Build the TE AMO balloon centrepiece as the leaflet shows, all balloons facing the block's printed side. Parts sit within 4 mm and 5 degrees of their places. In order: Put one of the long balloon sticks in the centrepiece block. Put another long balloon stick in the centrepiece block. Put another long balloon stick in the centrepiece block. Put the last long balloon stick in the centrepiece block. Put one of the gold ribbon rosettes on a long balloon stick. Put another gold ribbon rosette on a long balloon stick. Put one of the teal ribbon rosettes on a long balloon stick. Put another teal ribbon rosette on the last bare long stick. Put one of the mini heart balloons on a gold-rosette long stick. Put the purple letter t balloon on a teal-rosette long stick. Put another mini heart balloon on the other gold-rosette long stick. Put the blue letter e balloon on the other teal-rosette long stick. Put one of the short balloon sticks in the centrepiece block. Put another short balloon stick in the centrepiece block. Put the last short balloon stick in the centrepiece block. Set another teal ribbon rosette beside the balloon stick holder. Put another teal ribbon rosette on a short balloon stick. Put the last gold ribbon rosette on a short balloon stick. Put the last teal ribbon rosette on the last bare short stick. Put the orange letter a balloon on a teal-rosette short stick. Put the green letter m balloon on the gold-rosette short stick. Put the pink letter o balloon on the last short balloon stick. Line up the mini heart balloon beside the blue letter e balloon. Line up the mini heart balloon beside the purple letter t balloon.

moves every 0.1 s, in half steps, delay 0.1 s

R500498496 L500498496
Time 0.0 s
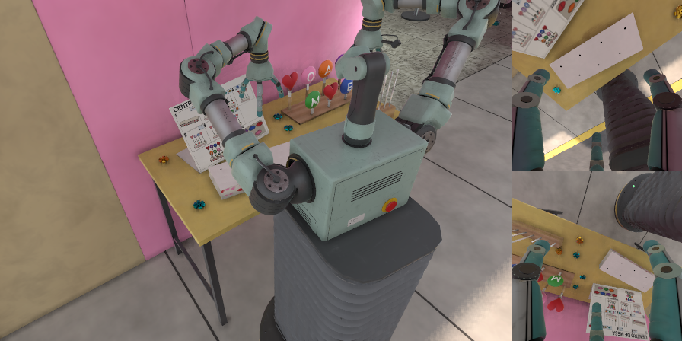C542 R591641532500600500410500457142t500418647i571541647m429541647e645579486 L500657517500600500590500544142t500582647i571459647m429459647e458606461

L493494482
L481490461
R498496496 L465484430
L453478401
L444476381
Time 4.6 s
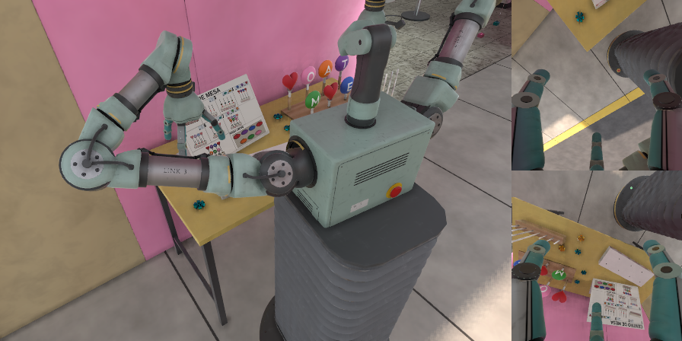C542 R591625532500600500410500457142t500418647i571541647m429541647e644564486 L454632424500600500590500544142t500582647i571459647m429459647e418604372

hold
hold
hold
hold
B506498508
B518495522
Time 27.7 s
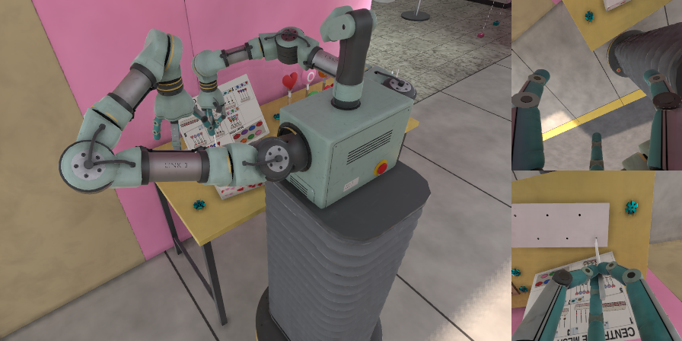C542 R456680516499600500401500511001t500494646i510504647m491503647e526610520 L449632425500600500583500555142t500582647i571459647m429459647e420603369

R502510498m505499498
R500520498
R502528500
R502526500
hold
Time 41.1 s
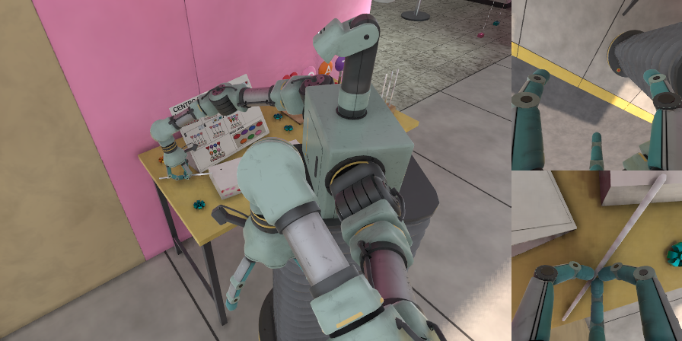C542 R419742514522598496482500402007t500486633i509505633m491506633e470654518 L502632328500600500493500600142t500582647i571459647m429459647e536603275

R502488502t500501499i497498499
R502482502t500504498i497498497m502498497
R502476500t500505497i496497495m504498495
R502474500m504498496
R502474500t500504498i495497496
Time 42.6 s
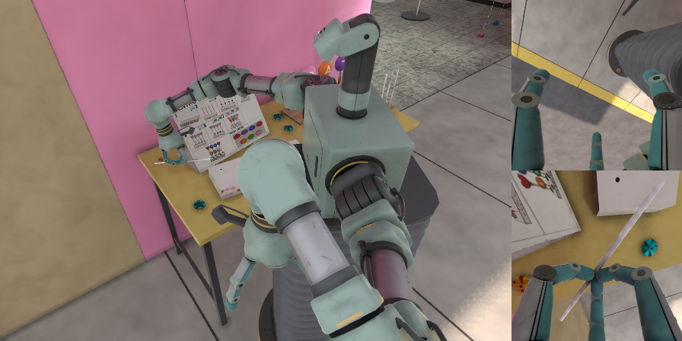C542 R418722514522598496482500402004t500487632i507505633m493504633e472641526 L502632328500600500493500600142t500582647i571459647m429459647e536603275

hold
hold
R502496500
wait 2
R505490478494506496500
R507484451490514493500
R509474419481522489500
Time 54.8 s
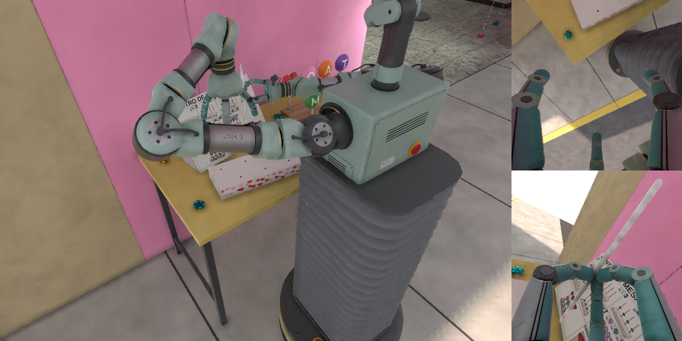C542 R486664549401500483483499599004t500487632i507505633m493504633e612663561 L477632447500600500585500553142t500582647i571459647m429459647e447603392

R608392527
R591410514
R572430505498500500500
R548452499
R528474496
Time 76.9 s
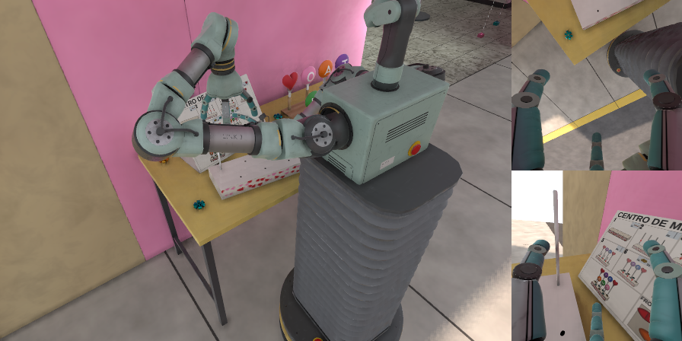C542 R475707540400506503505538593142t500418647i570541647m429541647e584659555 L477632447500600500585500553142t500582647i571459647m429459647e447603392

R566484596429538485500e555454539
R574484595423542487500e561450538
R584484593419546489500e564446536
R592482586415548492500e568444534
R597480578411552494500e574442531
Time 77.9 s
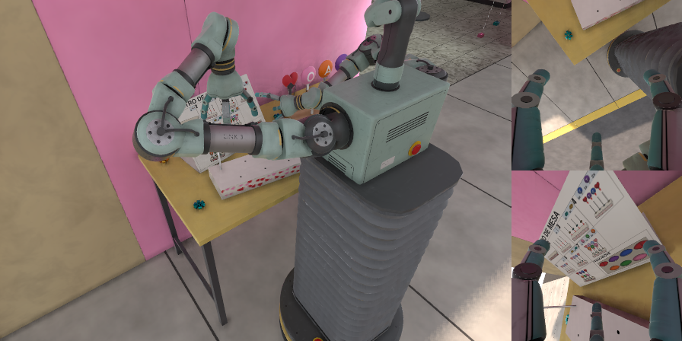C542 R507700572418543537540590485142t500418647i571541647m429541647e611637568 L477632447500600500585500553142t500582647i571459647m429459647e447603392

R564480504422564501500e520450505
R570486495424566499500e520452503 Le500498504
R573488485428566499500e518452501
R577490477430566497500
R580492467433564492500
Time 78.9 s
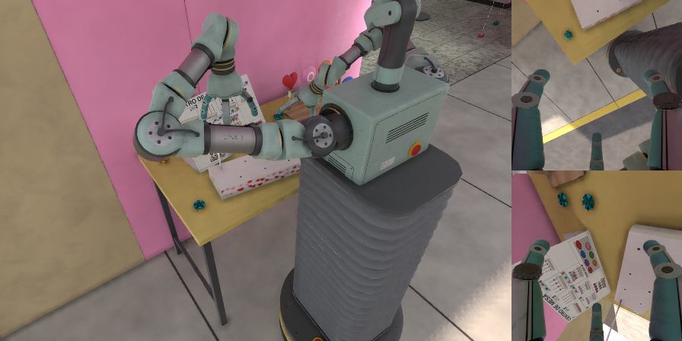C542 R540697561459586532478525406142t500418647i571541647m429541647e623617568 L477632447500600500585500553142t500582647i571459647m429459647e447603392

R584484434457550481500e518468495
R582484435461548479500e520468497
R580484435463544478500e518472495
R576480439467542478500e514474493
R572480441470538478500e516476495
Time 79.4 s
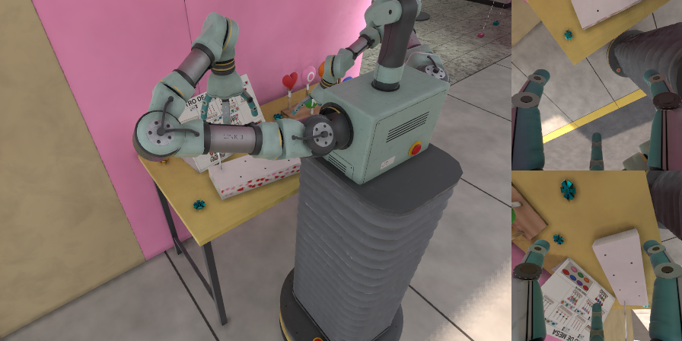C542 R555694549478596518451505413142t500418647i571541647m429541647e626612567 L477632447500600500585500553142t500582647i571459647m429459647e447603392

R567480446475534480500e516478495
R561480450479528481500e514484495
R553480454483524483500e510484495
R546482461485520485500e506486496
R538484467489518487500e506488498
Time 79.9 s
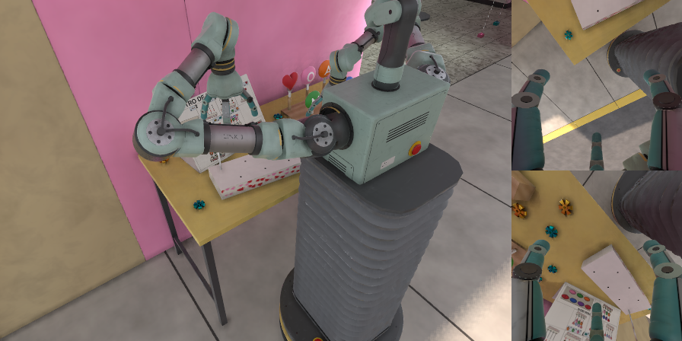C542 R569690537494600504433499426142t500418647i571541647m429541647e630606566 L477632447500600500585500553142t500582647i571459647m429459647e447603392

R532486474491514489500e504492498
R525490480493510490500
hold
hold
hold
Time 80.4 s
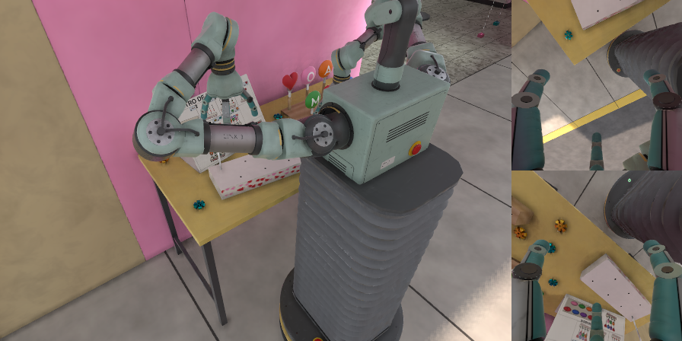C542 R573689534500600500428500431142t500418647i571541647m429541647e631605566 L477632447500600500585500553142t500582647i571459647m429459647e447603392

hold
hold
hold
R502500498
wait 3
R515492521500508500500
R529486548500518500500t500501500i499499500m501499500
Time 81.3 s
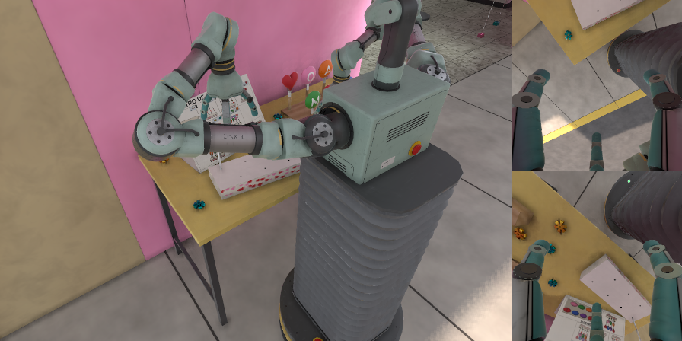C542 R574689534501600500427500432142t500418647i571541647m429541647e631605566 L477632447500600500585500553142t500582647i571459647m429459647e447603392

R549480579500530500500
R566476596500540500500t500504500i497498500m503498500
R581476607500546502500t500510500i496498500m508495500
R591476608500548500500t500511500i493496500m509495500
R595476608500548500500t500510499i490494499m509495499
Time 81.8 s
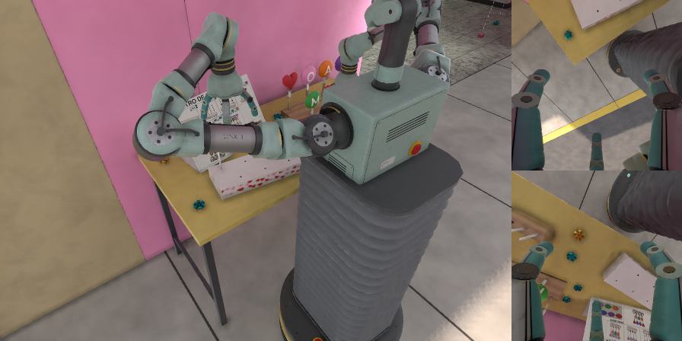C542 R586684553500600499412500453131t500427647i565538647m437536647e654606561 L478632447500600500585500553142t500582647i571459647m429459647e447603392

R595476604500548500500t500507499i490494499m509495499
R597476602502550500500t500506500i490494500m509495500
R601478600502550498500t500505500i489494500m510494500
R605476599502550498500t500506500i489494500m510494500e572532463
R609474597500548498500t500507500i489494500m510494500
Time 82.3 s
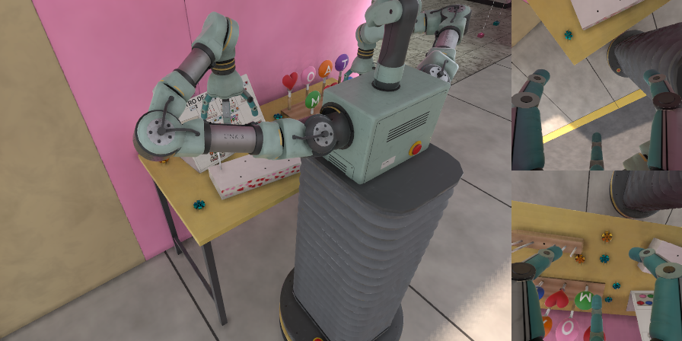C542 R604681572500600499401500483104t500437647i551529646m449529647e670609554 L478632447500600500585500553142t500582647i571459647m429459647e447603392

R609472597500548500500t500508500i489494500m510494500
R608472595502548500500t500508500i489494500m510494500
R606474595502548500500t500508500i490494500m510494500
R602476594502546498500t500509500i490494500m510494500
R598478596500544498500t500510500i490494500m511494500
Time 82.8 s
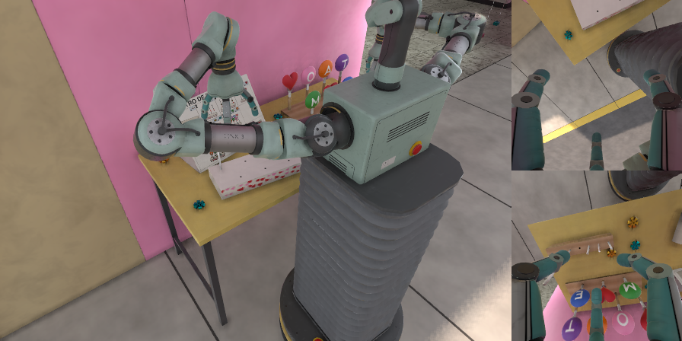C542 R628675594499600499402499520070t500450647i534520646m465520647e681615547 L478631447500600500585500553142t500582647i571459647m429459647e447603392

R594480594502542498500t500512500i490494500m511494500
R582482585502538498500t500512500i490494500m511494500
R565484570502530498500t500512500i491495500m506496500
R541486543t500512500i496498500m505497500
R521490521502510500500t500512500i497498500m504498500
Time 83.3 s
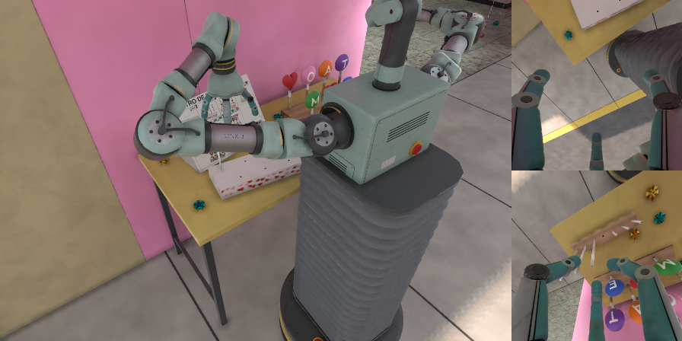C542 R643672609500600499409500542040t500467647i521512647m478513647e679614548 L478631447500600500585500553142t500582647i571459647m429459647e447603392

Rt500503499i496498499m505497498
Rt500509496i485492494m515492493
Rt500502499i498499499m502499499
Rt500511497i491494495m510494495
Rt500498502i507504503m493504503
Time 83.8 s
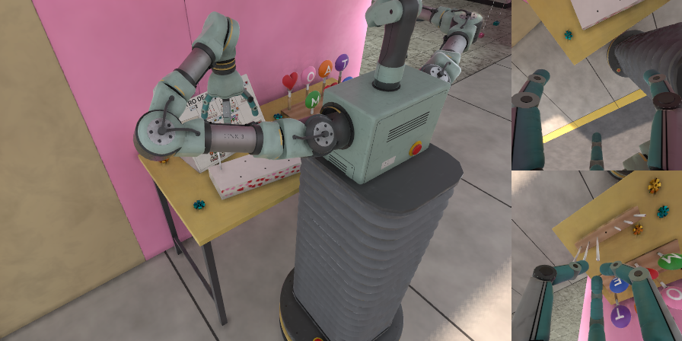C542 R645672611500600500411500545019t500478645i513508644m487507644e678614549 L478631447500600500585500553142t500582647i571459647m429459647e447603392

Rt500500501i500500501m500500501
R498498496t500497503i508504504m492505504
hold
R498496496t500500501
hold
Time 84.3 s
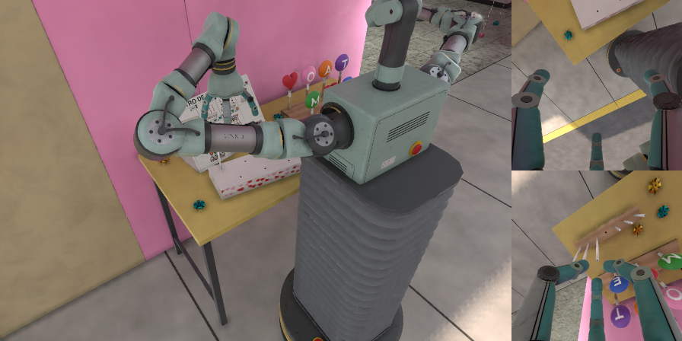C542 R645672611500600500411500545026t500478647i518510647m482510646e678614549 L478632447500600500585500553142t500582647i571459647m429459647e447603392

hold
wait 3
R500516498
R500536498500498500500e494508506
R502558498e494510506
R502570498e496518506
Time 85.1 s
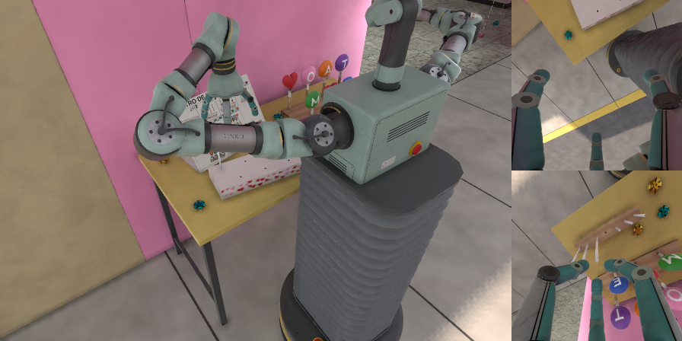C542 R645674611500600500410500545028t500478647i519511647m481511647e678615549 L478632447500600500585500553142t500582647i571459647m429459647e447603392

R502576496
R502578496
R502572496
R502560496
R502538496
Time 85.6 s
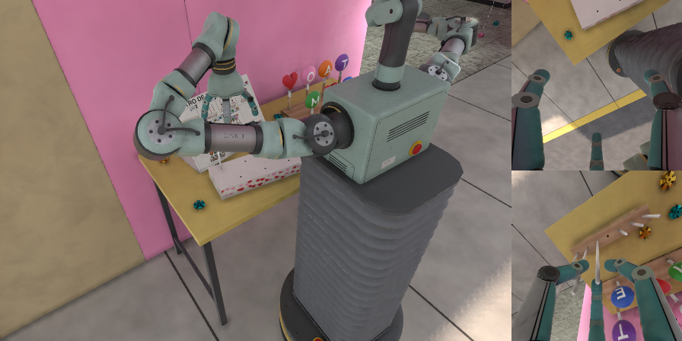C542 R645691611500600500410500544028t500478647i519510647m481511647e678620550 L478632447500600500585500553142t500582647i571459647m429459647e447603392

hold
hold
Rt500505500i496498500m503498500
R500498496t500506500i495498500m504497500
Rt500506500i495498500m504497500
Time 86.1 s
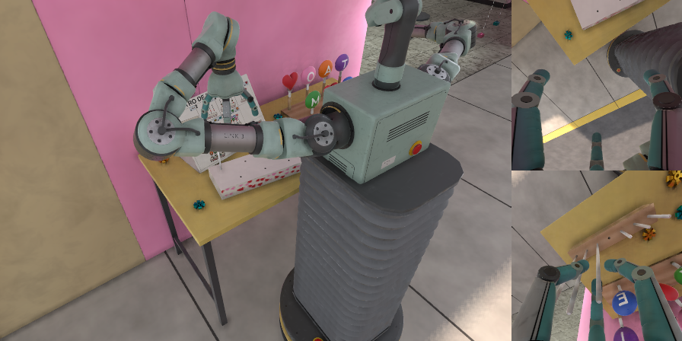C542 R645695611500600500410500544024t500481647i518510647m482510647e678621550 L478632447500600500585500553142t500582647i571459647m429459647e447603392

Rt500506500i495497500m505497500
Rt500506500i495497500m505498500
Rt500506500i495497500m505498500
Rt500506500i495497500m505497500
Rt500506500i495497500m505497500
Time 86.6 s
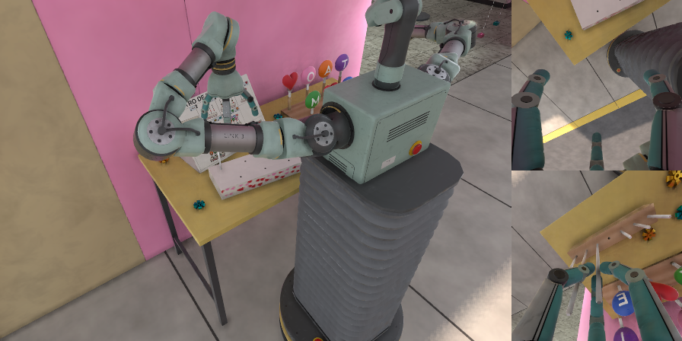C542 R645695611500600500410500544008t500490647i511506647m489507647e678621550 L478632447500600500585500553142t500582647i571459647m429459647e447603392

Rt500505499i494497499m505497499
Rt500503498i495498497m504498497
R500494498t500503497i494497496m505497496
R500480498i495497496
R500460498
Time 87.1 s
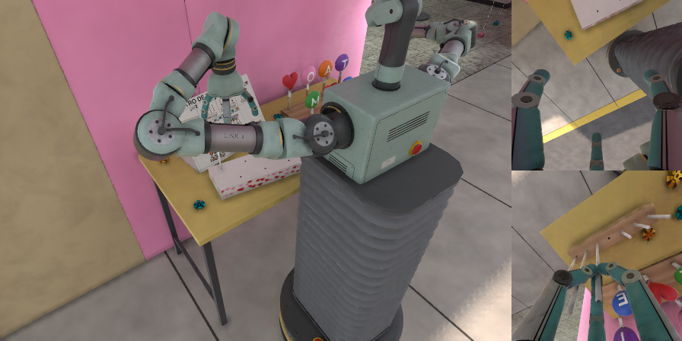C542 R645695611500600500410500544003t500493647i509505647m490506647e678621550 L478632447500600500585500553142t500582647i571459647m429459647e447603392

R500438498
R500422498
R498412496
R491412493
R483424485500500498500
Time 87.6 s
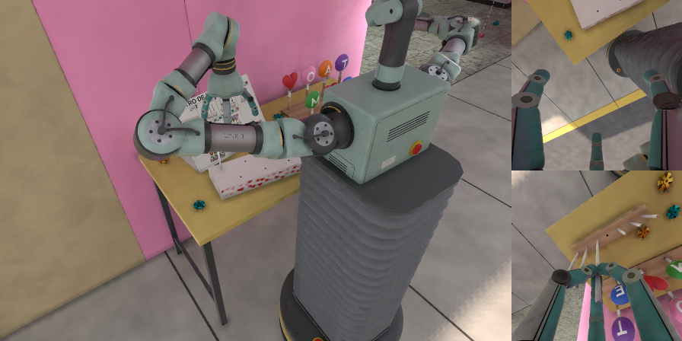C542 R645682611499600500410500544003t500492646i509504647m490505646e679617549 L478631447500600500585500553142t500582647i571459647m429459647e447603392

R477442479e494470498
R479464481e494480500
Re494490502
hold
hold
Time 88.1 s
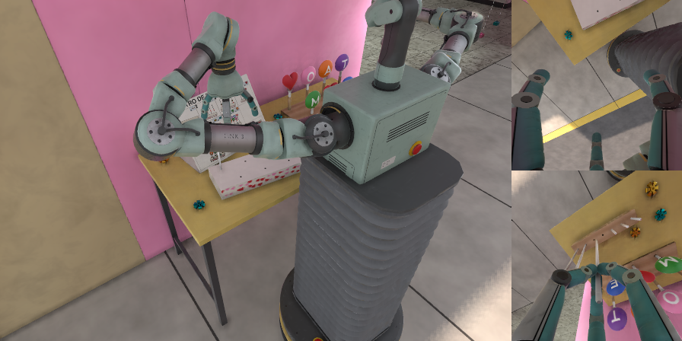C542 R641673608500600500410500544003t500493646i509504647m490505646e678614548 L478632447500600500585500553142t500582647i571459647m429459647e447603392

hold
hold
R500496496
hold
hold
hold
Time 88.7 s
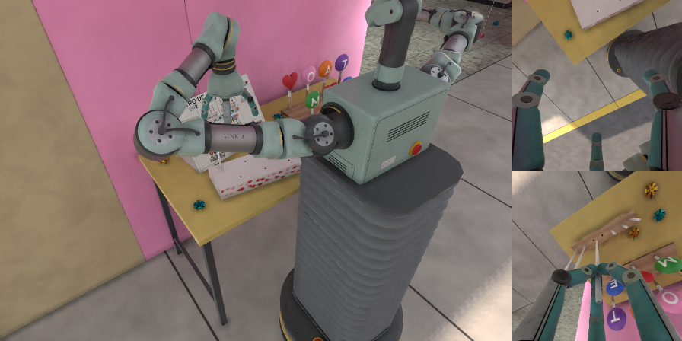C542 R641673608500600500410500544003t500493646i509504647m490505646e678614548 L478632447500600500585500553142t500582647i571459647m429459647e447603392

R494496472500498500500
R483494447500496500500
R464492416500494500500
R447490395500492500500t500503499i495499498m504498498
R426488387500492500500
R412488385500492500500
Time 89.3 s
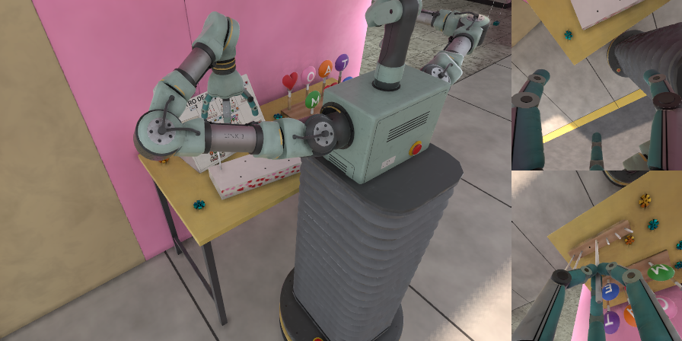C542 R636672598500600500409500541003t500492646i509504647m490505646e683615545 L478631447500600500585500553142t500582647i571459647m429459647e447603392

R399490394498492500500
R391492403498492502500
R384494413498492502500
R380494418498492502500
R375494424498492500500
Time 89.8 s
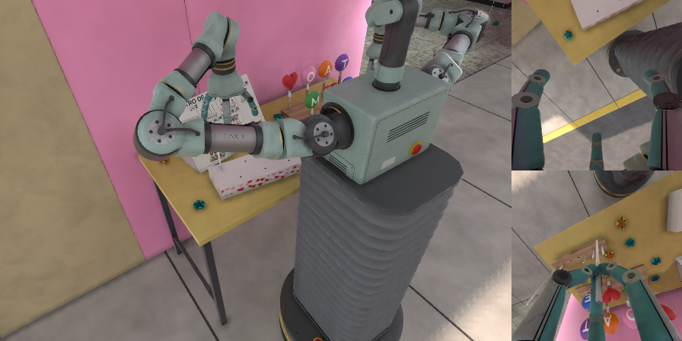C542 R616671577500600500407500536003t500493647i509505647m490505646e679611547 L478632447500600500585500553142t500582647i571459647m429459647e447603392

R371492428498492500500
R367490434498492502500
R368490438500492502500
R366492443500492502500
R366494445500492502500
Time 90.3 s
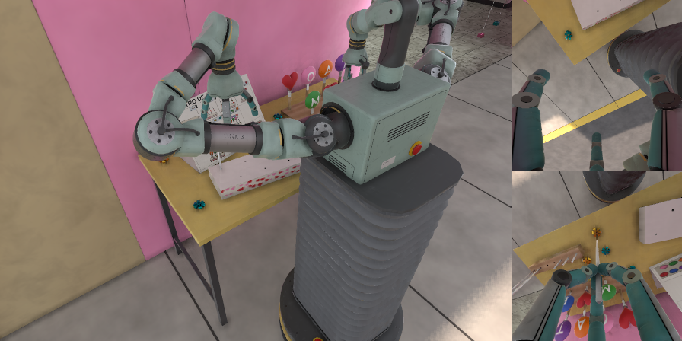C542 R586669563501600500405501530003t500493647i509505647m490505646e653599559 L478632447500600500585500553142t500582647i571459647m429459647e447603392

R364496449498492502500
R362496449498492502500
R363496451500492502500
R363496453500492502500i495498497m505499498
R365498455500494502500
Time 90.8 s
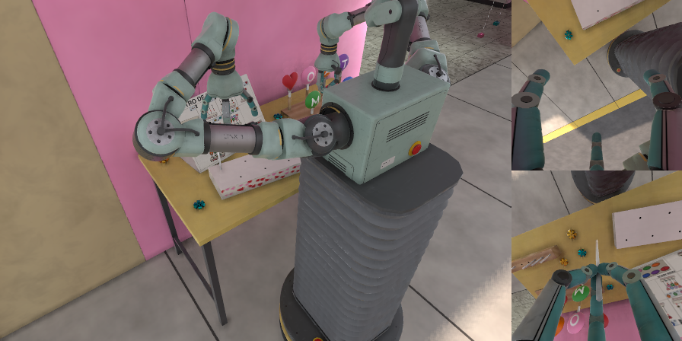C542 R561669554501600500403501526003t500493646i509505647m490505646e629594562 L477632447500600500585500553142t500582647i571459647m429459647e447603392

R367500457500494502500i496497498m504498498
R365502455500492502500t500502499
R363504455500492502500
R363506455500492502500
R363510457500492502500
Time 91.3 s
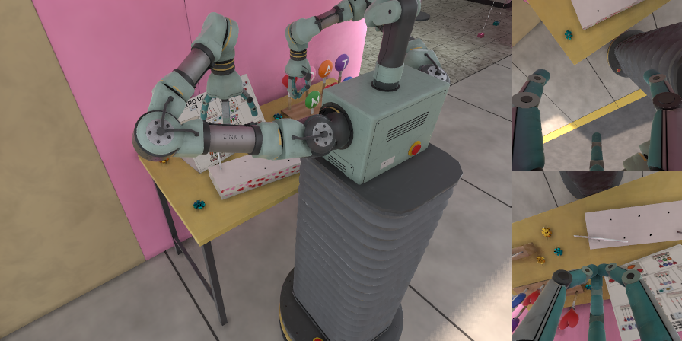C542 R532669546501600500402501521000t500494646i507505646m492505646e599593559 L477632447500600500585500553142t500582647i571459647m429459647e447603392

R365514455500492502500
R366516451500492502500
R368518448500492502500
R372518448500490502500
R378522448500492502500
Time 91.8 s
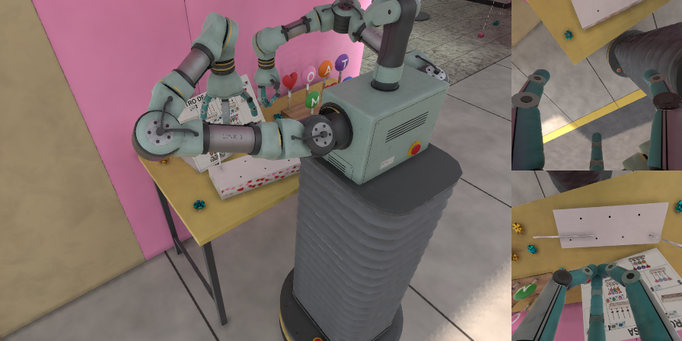C542 R504672537501600499401501515000t500494646i507504646m492505646e572599548 L477632447500600500585500553142t500582647i571459647m429459647e447603392

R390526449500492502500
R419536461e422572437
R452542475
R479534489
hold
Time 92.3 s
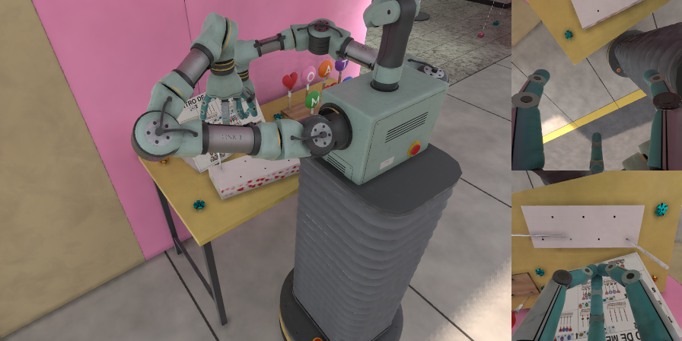C542 R483679528501600499401501510000t500494646i507504646m492505646e553611535 L477632447500600500585500553142t500582647i571459647m429459647e447603392

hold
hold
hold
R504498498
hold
